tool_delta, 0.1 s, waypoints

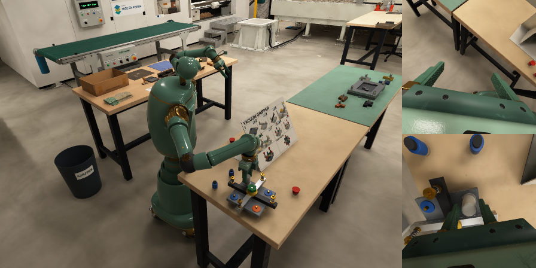R 188 868 926, 1 100 -1, 59 0 81, 44. L 168 676 1855, 60 79 -15, -25 0 -97, 110. Base. Camera 953, -2 55 84, 100 5 0

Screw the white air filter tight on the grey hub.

R500500500500500468500 L501500500500501501500 B500500500
